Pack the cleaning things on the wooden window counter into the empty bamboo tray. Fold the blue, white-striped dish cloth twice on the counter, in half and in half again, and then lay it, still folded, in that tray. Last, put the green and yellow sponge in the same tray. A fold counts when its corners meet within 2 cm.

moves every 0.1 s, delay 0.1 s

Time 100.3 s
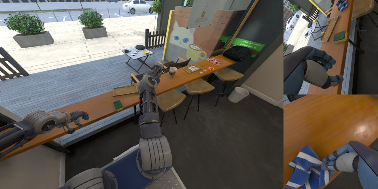C546 R537666444444578473561561551000t513535606i518543606m503541606r489538602e521603366 L419631320500600500477500403028t512481604i518440605m503441605r490440602e391559220 E472546

R518519509508500509500
R515516507508500508500
R512512506507500507500
R507507503505500505500
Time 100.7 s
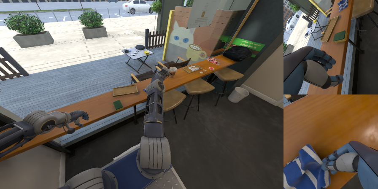C546 R543673448435573480553563557000t513535606i518543606m503541606r489538602e531610366 L419631320500600500477500403028t512481604i518440605m503441605r490440602e391559220 E472546

hold
hold
hold
hold
hold
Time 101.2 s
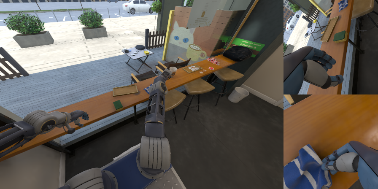C546 R544675449432572483551562559000t513535606i518543606m503541606r489538602e532610366 L419631320500600500477500403028t512481604i518440605m503441605r490440602e391559220 E472546

hold
R499499499
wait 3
R500498499501501493500e481493502
R499497498502502487500t501510497i499494498m500500499r499504501
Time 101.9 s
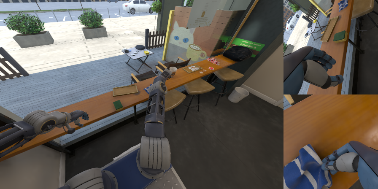C546 R544675449433572483552562559000t513535606i518543606m503541606r489538602e529609366 L419631320500600500477500403028t512481604i518440605m503441605r490440602e391559220 E472546

R497496499503503484500t500494500i500509501m500513501r499516502
R499497498503503483500t500480499i500522501m500521501r498526501
R498497498503503484500t501476499i499521500m501521500r501521499
R498496498503503485500i499517498m501512499
